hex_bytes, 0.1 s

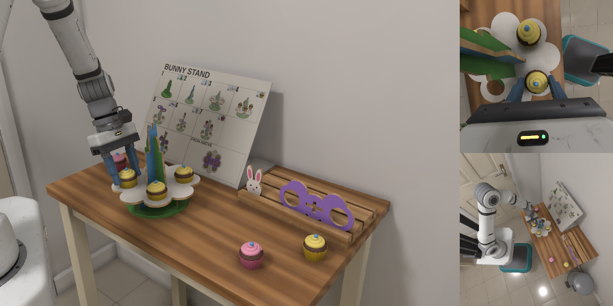R -254 473 880, 27 94 -21, -62 0 -78, 50. Base. Camera 553, 0 42 91, 100 0 0

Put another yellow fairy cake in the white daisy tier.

7FB802815800800800933800800800
